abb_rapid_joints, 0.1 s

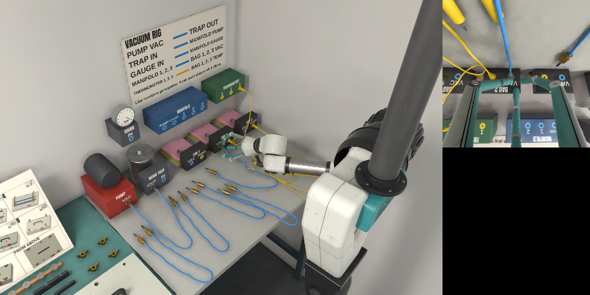R joints 4 38 -25 94 -4 -32 -12, 670 -376 61, 85 -3 -53, 30 86 42, 19, tips 0 -15 198, 14 9 199, -13 8 198. Torso joints 533. Base. Camera -149 555 1101, 51 -57 -64, -74 -67 0
MoveAbsJ [3.6,38.3,-24.7,93.7,-3.8,-32.3,-11.6], vmax, fine, tool0;
g_MoveTo 18.7;
Set_thumb [0.0,-15.2,198.1];
Set_index [14.1,8.7,198.6];
Set_middle [-13.3,7.8,198.0];
Set_torso [532.9];
Set_base [0.0,0.0,0.0];

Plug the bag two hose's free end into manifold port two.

MoveAbsJ [5.1,39.4,-29.9,100.6,0.0,-42.3,-12.5], vmax, fine, tool0;
g_MoveTo 24.4;
Set_thumb [0.0,-18.6,199.5];
Set_index [15.5,9.5,199.0];
Set_middle [-16.0,9.2,199.2];
Set_base [-0.1,0.1,0.0];
